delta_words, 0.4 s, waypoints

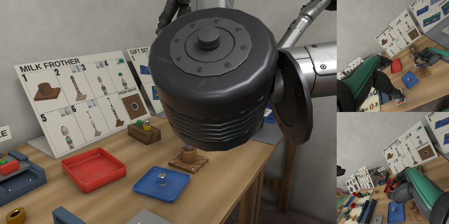R 56 178 637, -70 26 -67, -69 0 72, 11, tips 15 28 125, 15 65 125, 6 44 74, -10 40 66, -21 39 60. L 53 41 530, 0 100 0, 81 0 -59, 96, tips 15 12 123, 21 -106 124, 4 -106 125, -13 -107 122, -28 -104 102. Base. Camera 383, -1 34 94, 100 2 0

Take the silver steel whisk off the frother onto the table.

R left 2 down 2 close 4t500506500i500496500m500500500r499500500l500500500 L right 0
